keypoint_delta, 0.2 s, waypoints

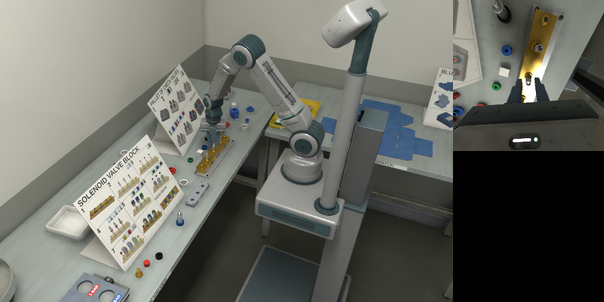R -44 1067 1484, 0 100 0, 100 0 -6, 25. Base. Camera 1148, 1 60 80, 100 -1 0

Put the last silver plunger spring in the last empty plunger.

R497491499499500498499500498 B500500500
